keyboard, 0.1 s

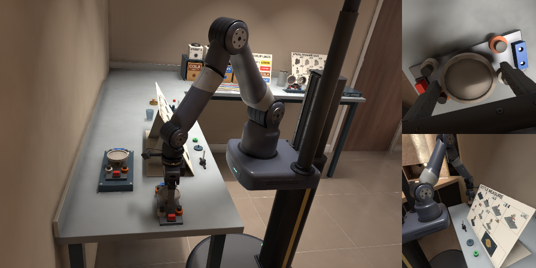R -42 623 826, 0 100 2, -17 -2 99, 96. Base. Camera 676, 5 43 90, 99 -11 0

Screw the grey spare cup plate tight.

> f1 q12
